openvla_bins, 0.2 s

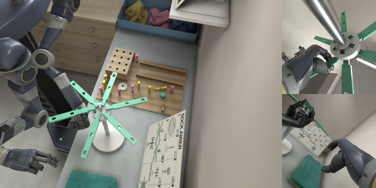R -357 268 815, 54 57 62, 84 -28 -46, 70, tips 15 4 125, 24 89 126, 6 89 125, -10 40 66, -21 39 60. L -241 74 851, 6 -49 -87, -32 -83 45, 16, tips 16 -29 124, 24 -60 126, 7 -61 125, -10 -43 56, -22 -42 51. Base. Camera 1893, 3 -51 -86

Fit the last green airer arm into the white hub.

128 128 128 128 128 128 188 128 128 128 128 128 128 128 128 128 128 128 128 128 128 128 128 128 128 128 128 129 4 128 128 128 128 128 128 128 128 128 128 128 128 128 128 128 128 128 128
